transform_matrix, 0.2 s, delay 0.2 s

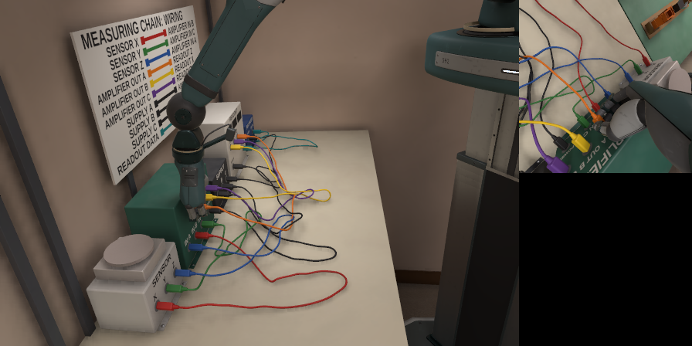R 590 -277 117, -19 -58 -80, 43 68 -59, 8, tips 17 37 123, 24 60 125, 7 60 124. Base. Camera 750 503 567, -33 -83 -44, -91 41 -9
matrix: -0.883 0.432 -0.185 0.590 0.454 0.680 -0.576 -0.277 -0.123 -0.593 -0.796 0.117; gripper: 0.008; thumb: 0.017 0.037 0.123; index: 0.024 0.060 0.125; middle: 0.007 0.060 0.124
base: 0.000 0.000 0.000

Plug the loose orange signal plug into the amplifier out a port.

matrix: -0.886 0.426 -0.180 0.590 0.446 0.683 -0.578 -0.277 -0.123 -0.593 -0.796 0.117; gripper: 0.013; thumb: 0.017 0.034 0.124; index: 0.024 0.063 0.125; middle: 0.006 0.063 0.124
